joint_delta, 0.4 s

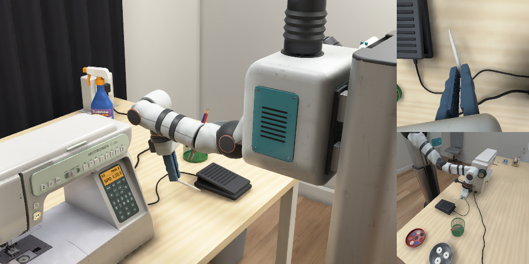R joints 37 -9 61 -11 -111 -14, 472 -179 65, -21 -8 -97, -30 96 -1, 7. Torso joints 775. Camera -267 721 699, 54 -74 -40, -81 -59 0

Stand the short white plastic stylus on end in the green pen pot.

R444555737573490458493
